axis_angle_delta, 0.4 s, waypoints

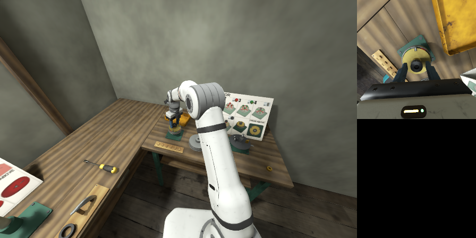R 632 224 101, -1 1 -100, 75 -66 -1, 48. Base. Camera 9 156 662, 77 5 -63, 7 -100 0

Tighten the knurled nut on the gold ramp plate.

position: 0.0 0.0 0.0; rotation: -0.22 0.97 -0.06 0.2; gripper: 4.3
base: 0.0 0.0 0.0
